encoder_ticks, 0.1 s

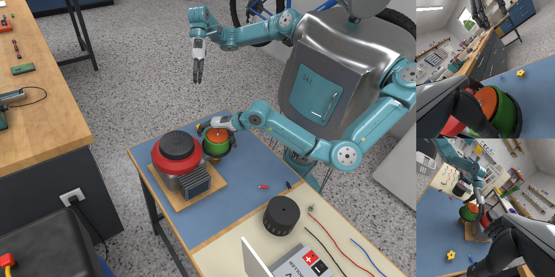R joints 36 54 1 111 86 -92 -23, 454 -323 255, 7 8 -99, 62 78 10, 76, tips 15 1 125, 21 93 126, 4 93 126. L joints 61 7 -57 85 47 -65 5, 529 -84 136, 7 -11 -99, -56 82 -13, 96, tips 15 22 119, 21 -114 119, 4 -112 123. Torso joints 309. Base. Camera 965 438 846, -42 -55 -72, -82 57 4
2454,2659,2065,3312,3029,1005,1792,76,15,1,125,21,93,126,4,93,126,2745,2131,1394,3018,2577,1311,2105,96,15,22,119,21,-114,119,4,-112,123,309,0,0,2048

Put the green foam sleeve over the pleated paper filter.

2454,2659,2065,3312,3029,1005,1792,76,15,1,125,21,92,126,4,93,126,2750,2131,1397,3024,2580,1303,2110,96,15,22,118,21,-110,122,4,-112,122,309,0,0,2048
